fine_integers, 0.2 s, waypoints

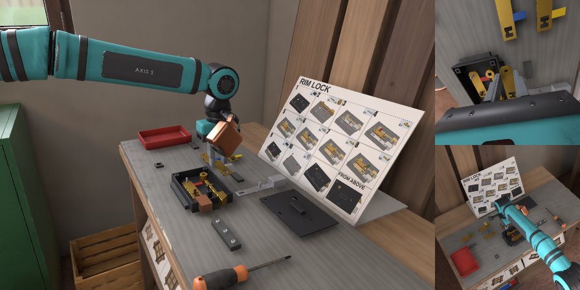R 780 11 79, -1 0 -100, 100 4 -1, 26. Camera 464 -708 478, 37 84 -41, 92 -40 0
77951,1057,7925,-21788,-22583,129,2586

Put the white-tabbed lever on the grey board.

81700,1653,6769,-21810,-22592,71,2022
